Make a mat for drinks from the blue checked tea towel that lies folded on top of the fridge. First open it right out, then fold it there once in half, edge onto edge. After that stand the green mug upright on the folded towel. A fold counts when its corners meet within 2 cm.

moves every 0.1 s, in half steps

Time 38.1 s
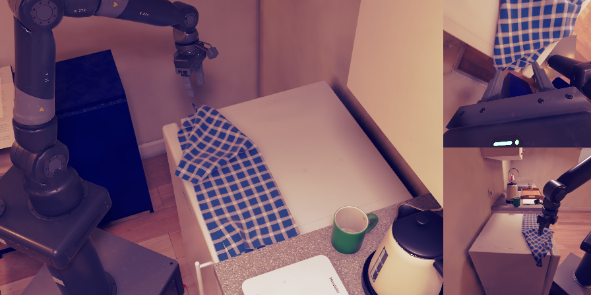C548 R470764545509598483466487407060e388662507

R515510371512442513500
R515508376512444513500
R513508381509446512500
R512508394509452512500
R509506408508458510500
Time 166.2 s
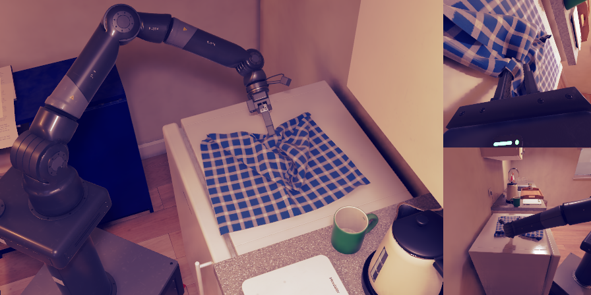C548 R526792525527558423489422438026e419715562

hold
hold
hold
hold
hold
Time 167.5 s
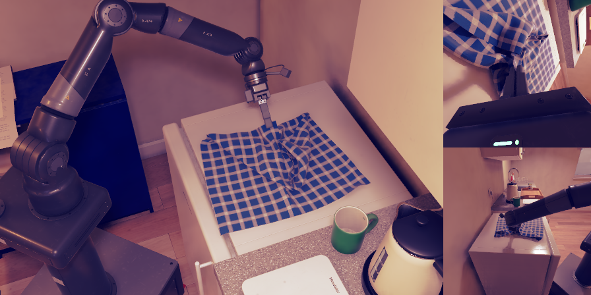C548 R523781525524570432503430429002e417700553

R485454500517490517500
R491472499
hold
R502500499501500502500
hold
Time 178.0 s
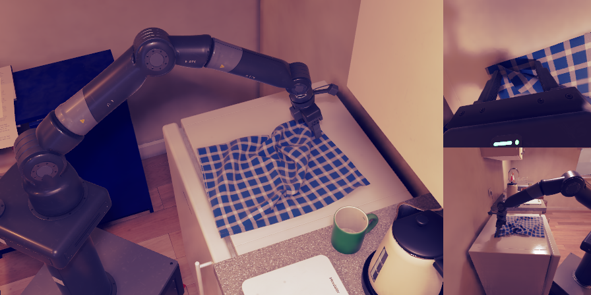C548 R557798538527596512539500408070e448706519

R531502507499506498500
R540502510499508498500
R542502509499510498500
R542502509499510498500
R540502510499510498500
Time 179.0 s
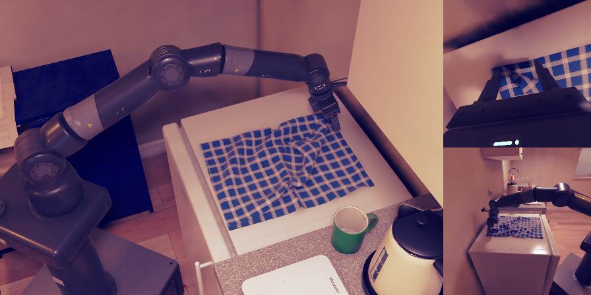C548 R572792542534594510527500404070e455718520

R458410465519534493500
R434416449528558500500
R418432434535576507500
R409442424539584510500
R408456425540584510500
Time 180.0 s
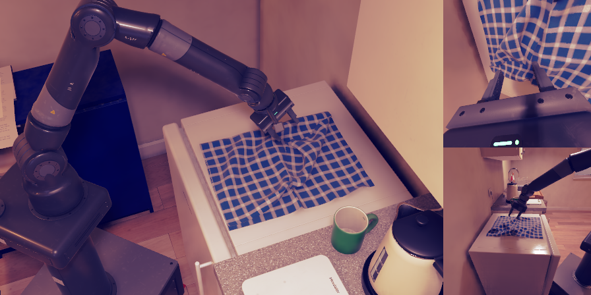C548 R533773511546587517425548455060e419675510

R460514471518534501500
R478508483509518501500
R491502495503506501500
hold
hold
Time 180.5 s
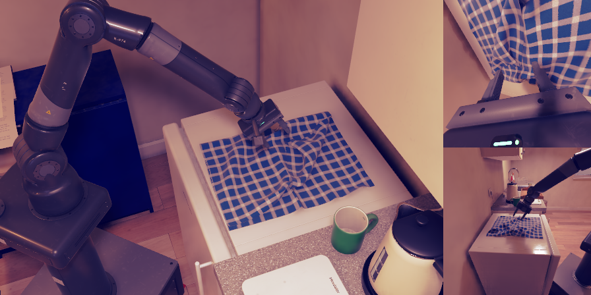C548 R528775507548586517418551472060e415672508

R500500500500500500460
R500500500500500500460
R500500500500500500460
R500498500500500500460
R500498500500500500460
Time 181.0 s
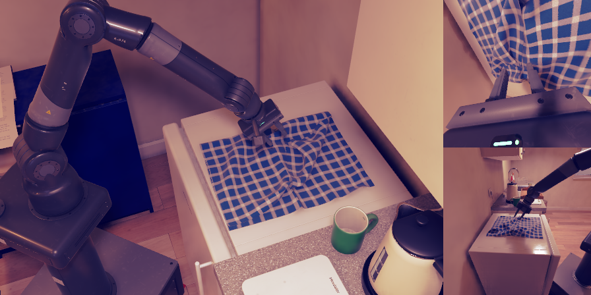C548 R528776507548586517418551472039e415672508

R500500500500498500461
hold
R501500497500500500500
R500498500
hold
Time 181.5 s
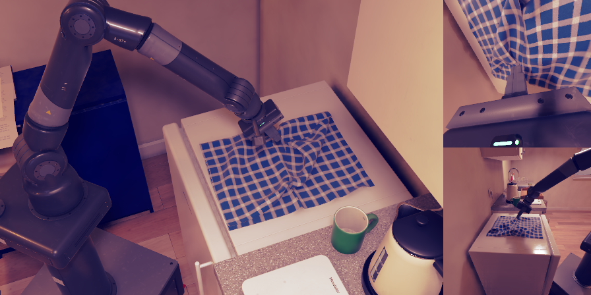C548 R528775507548586517418551472000e415672508

hold
hold
R515504511493496516540
R530508522487492531540
R538514530481490540540
R538514524480490540540
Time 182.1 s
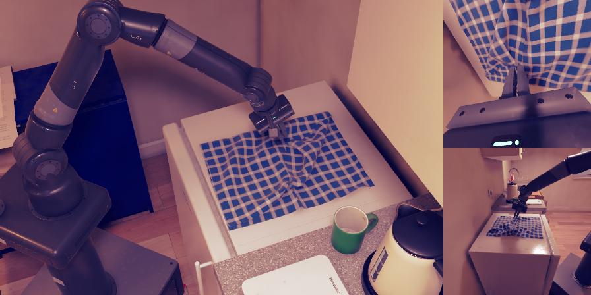C548 R532776510534593513413537466005e424680516

R536524525481490538540
R532534520486492534532
R524546516490492528500
R520552512492494523500
R513556510494496513500e539556512
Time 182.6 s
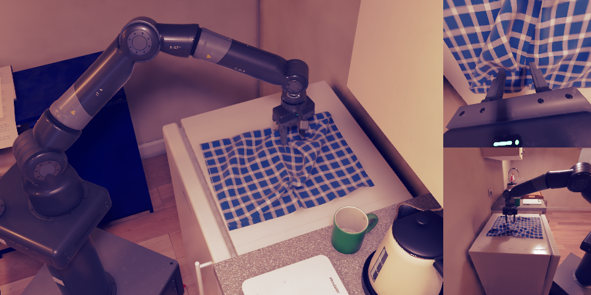C548 R540786516502600500411502455050e442700523

R506554504498498505500e522536513
R501544502
R500532500
R500518500
hold
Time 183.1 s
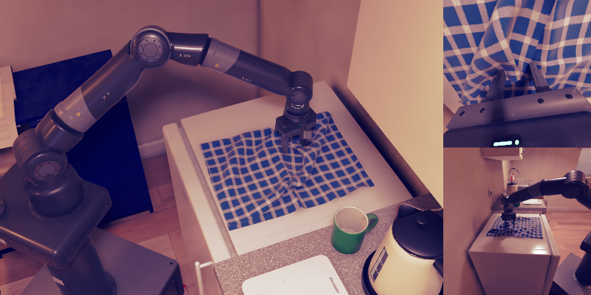C548 R541797517500600499411499455050e446706524

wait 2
R500498500500500500490
R500500500500500500490
R500500500500500500490
hold
R500498500500500500490
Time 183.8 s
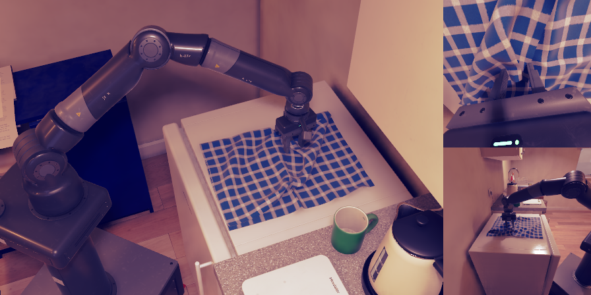C548 R541797516500600499411500455039e446706524

R500498500500500500490
R500500500500500500490
R500500500500500500490
R500500500500500500490
R500498500500500500490
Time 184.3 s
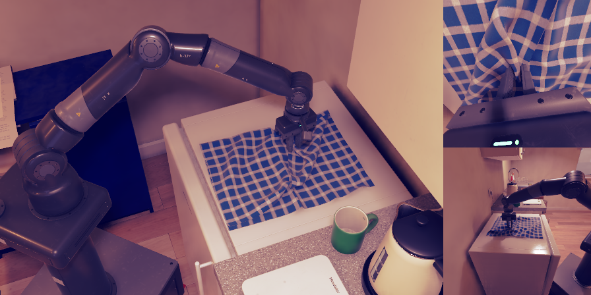C548 R541797516500600499411500455019e446706524

R500500500500500500491
R500500500500500500494
R500500500500500500494
hold
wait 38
R507482497500508500500
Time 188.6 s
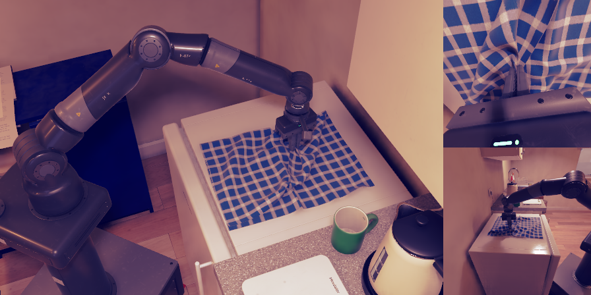C548 R541797517500600500411500455004e446706524

R513462495500516500500
R519446494502522499500
R519444494502522499500
R519448493500522500500
R515458494500518500500
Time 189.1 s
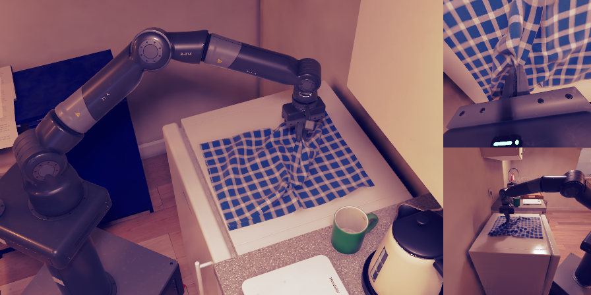C548 R546784515500600500404500473004e447706522

R510476498500510500500
hold
hold
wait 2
R517492493506520493500
R533484485513540488500
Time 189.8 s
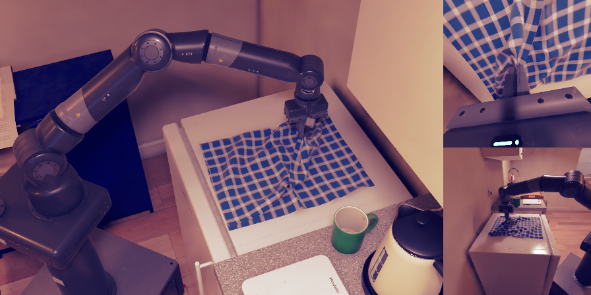C548 R548781515502600502402502480004e448706521

R543478478516550487500
R548478479516552485500
R548482479518554486500
R546490481521556487500
R545504482522554491500
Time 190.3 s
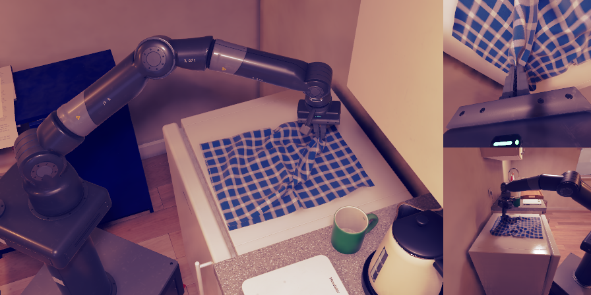C548 R558777509515598512403512523004e451707515

R543514485526554494500
R545522484526554496500
R544524487526552496500
R543532485527550498500
R543538483528550500500
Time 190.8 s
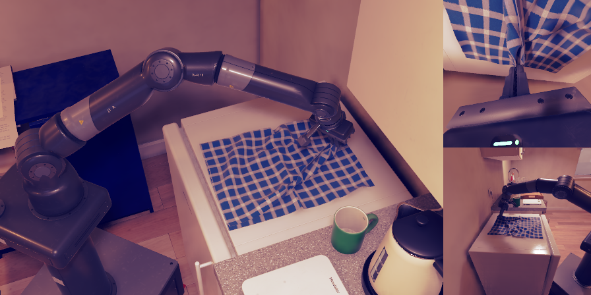C548 R571782505529593525429503570004e456713509

R541544484527548502500
R536548483526544505500
R531544486521536504500
R525534488516528502500
R515518494509516501500
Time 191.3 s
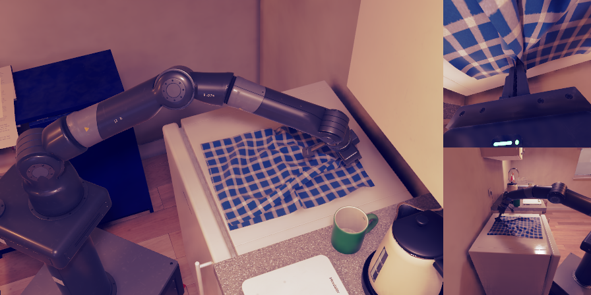C548 R580793501536588532458484590004e462723503

R505508496504506500500
hold
hold
hold
R500502500499498498526
R500502500497498499500
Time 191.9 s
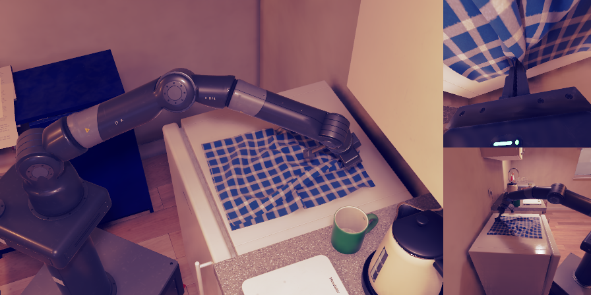C548 R580794501537587533461482590004e463724502

R500502500490502497500
R500504500483508494500e487492544
R500504500477510492500
R502502495475512491500
R508504482473510487500
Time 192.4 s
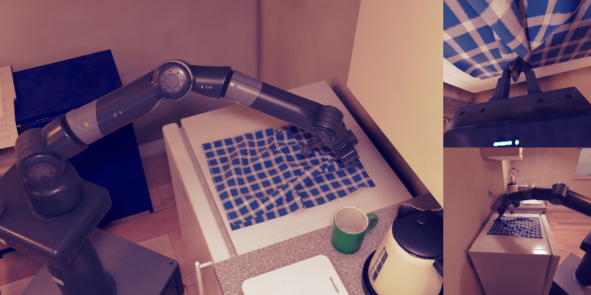C548 R581795500543589518466498594030e460722512

R512504470473508485500
R514504460481504490500
R512502461491502495500
R514500460
R512500465
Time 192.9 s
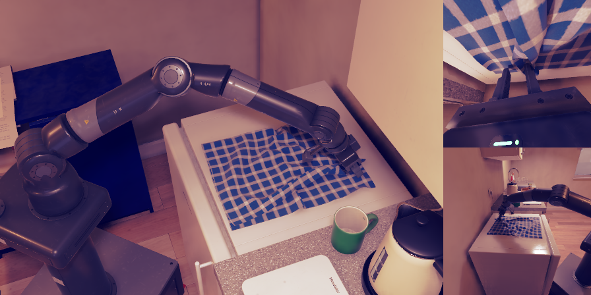C548 R584796491550587504470513595030e460723514

R513500462
R514500466
R513498462
R512498465
R512496465
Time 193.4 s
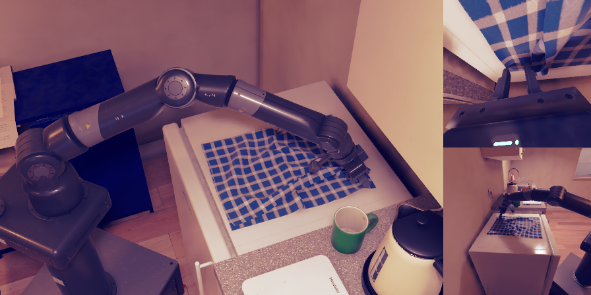C548 R587795482550587504470513595030e463726506

R511492468
R508468471499502496500
R501446480497502493530
R489428494495500493500
R474426506496496500500
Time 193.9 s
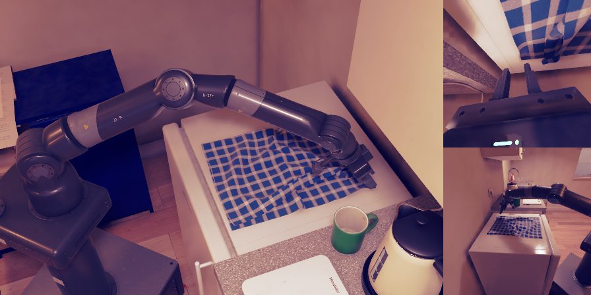C548 R588786476552585502471516594030e462722504

R457430526498494505500
R445440541498492512500
R445450546499492513500e467458537
R453458538499494513500
R463468532500494511500
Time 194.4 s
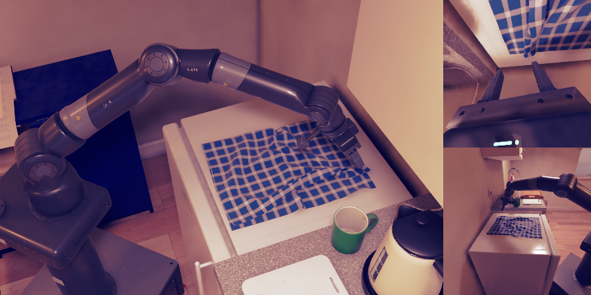C548 R576771485545589504464514592060e453709512

R471476525499496509500
R484486513
R494494507
hold
hold
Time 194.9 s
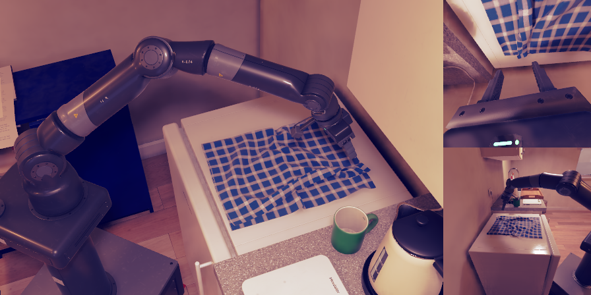C548 R572768488542591504462513591060e451707514

R498504505490482502510
R496508512476462505500
R496512521466442507500
R494514524458432508500
R493516526454426510500
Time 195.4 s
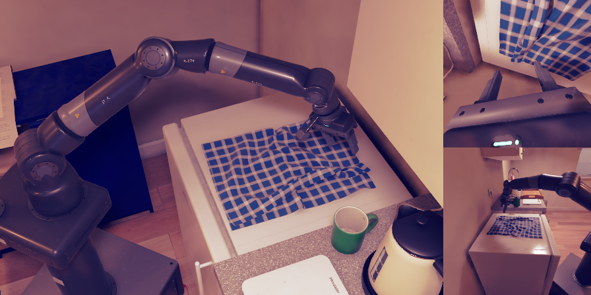C548 R571771492537593497427531560070e451708515

R494516528454424510500
R495514526454424510500
R495514526454424508500
R494514528452424509500
R495514526452424509500
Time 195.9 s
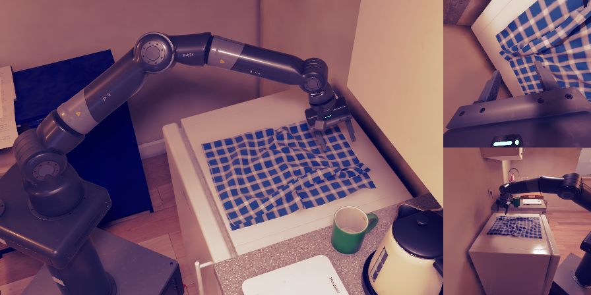C548 R569775499537591482407534485070e449709522

R499512529454424510500
R498514527454424510500
R499512529452424509500e480496532
R497516531454428510500e480496532
R499530539464442508500e486504529
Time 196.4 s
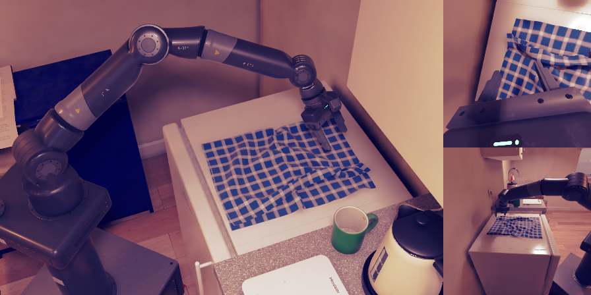C548 R569779507545585472438507422070e445708529

R501546545476460505500
R501560545488480503500
R500562537
R500558522
R501546508
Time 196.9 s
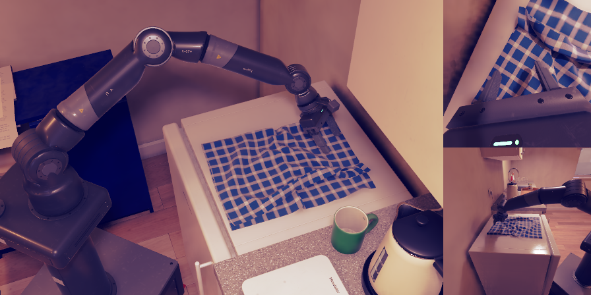C548 R569792516548583472449500414070e445714535

R501526502
hold
hold
hold
R498500501499500498500
R498504501
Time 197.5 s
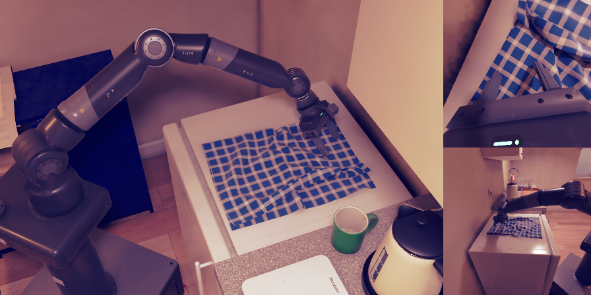C548 R569796516548583472449500414070e445716536

hold
R500504500
R500504500
R500506500
R500504500
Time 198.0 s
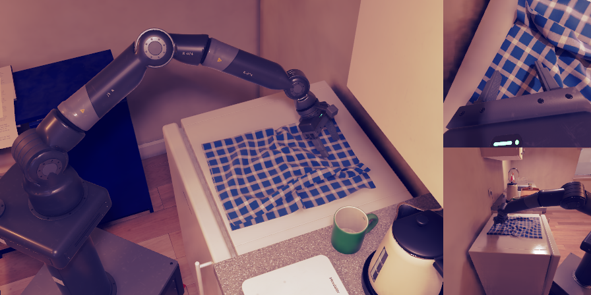C548 R569797516548583472449500414070e445716537

R500504500
R500504500
R500506500
R500500500
hold
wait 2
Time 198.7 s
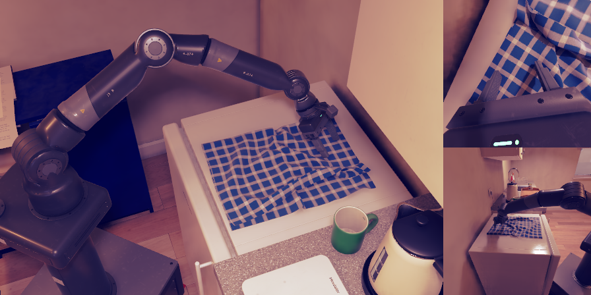C548 R569797516548583472449500414070e446716537

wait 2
R502502499
R504502500498502501500
R512502504
R518504508
R525502507
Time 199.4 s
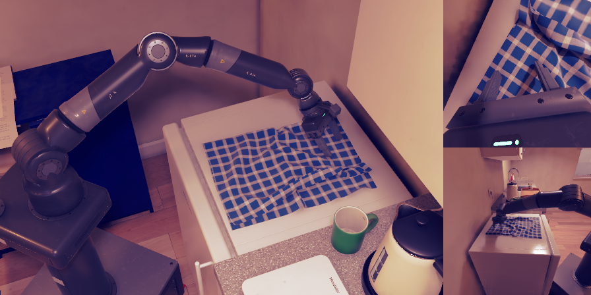C548 R571797517548583471448500414070e447719536

R527502509
R526504507
R520502507
R512500504
R504498500
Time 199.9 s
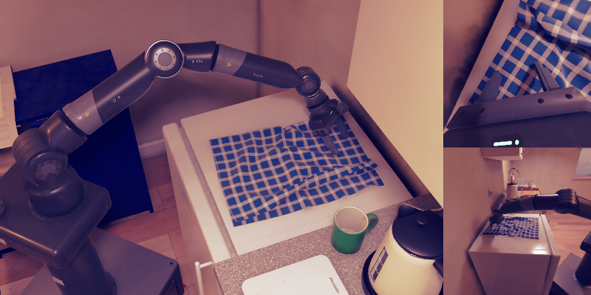C548 R577797519548583471448500414070e451724534

R502498499
hold
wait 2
R506498483
R514498464
R516498453502500499500
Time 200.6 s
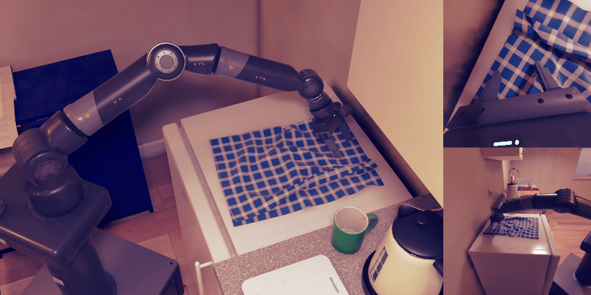C548 R579797514548583471448499414070e452725532

R514500455
R516498455
R516500455
R516500455
R516500455
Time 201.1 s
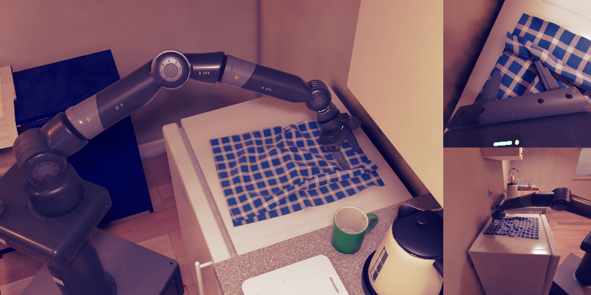C548 R583797502548583471448500414070e456725525

R515500457
R514500455
R514500455
R516500455
R517500457
